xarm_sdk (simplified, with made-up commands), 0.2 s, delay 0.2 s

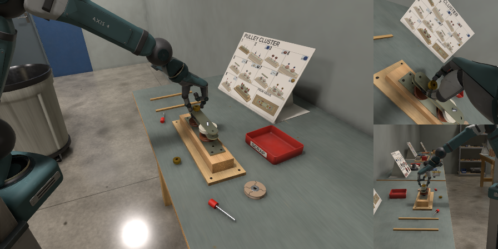R 411 -458 129, 0 0 -100, 59 -81 0, 17, tips 14 25 124, 17 68 126, 7 45 70. Base. Camera -323 -593 505, 84 20 -51, 19 -98 -7
arm.set_servo_cartesian([410.8, -457.6, 129.2, 180.0, 0.0, 36.0])
arm.set_gripper_position(147)
arm.move_thumb(13.8, 24.9, 124.1)
arm.move_index(16.8, 68.3, 125.5)
arm.move_middle(7.0, 44.7, 70.1)
base.move(0.0, 0.0, 0.0)

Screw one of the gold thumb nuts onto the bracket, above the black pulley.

arm.set_servo_cartesian([410.7, -457.8, 129.4, 180.0, 0.0, 36.0])
arm.set_gripper_position(25)
arm.move_thumb(1.2, 35.6, 124.2)
arm.move_index(29.4, 57.8, 125.1)
arm.move_middle(6.9, 44.7, 69.4)
